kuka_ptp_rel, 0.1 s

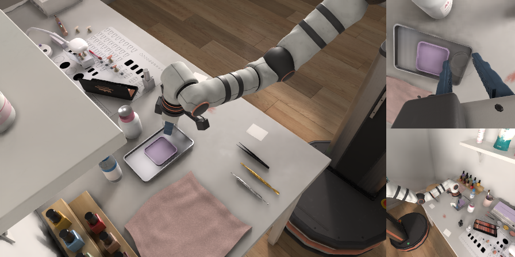R joints 36 19 69 4 -97 48, 514 -390 791, 13 -21 -97, -84 -54 0, 42. Torso joints 701. Camera 772 58 1477, -36 -47 -81, -73 68 -7

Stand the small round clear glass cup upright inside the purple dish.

PTP_REL {A1 4.21, A2 -1.32, A3 -6.60, A4 -0.63, A5 3.19, A6 -3.46}
GRIP(34.0)
